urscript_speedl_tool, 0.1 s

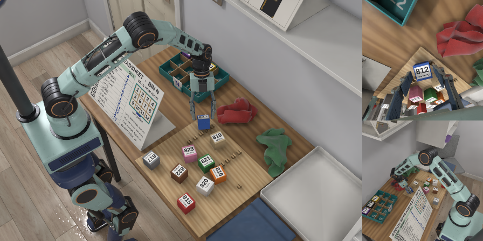R 39 1374 1056, 2 92 -39, 100 0 6, 66. Base. Camera 2251, -3 80 60, 100 4 0

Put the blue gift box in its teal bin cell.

speedl(in_tool([0.000, 0.000, 0.012, 0.00, 0.00, 0.00]), a=5)
rq_move(132)
set_base([0.000, 0.000, 0.00])
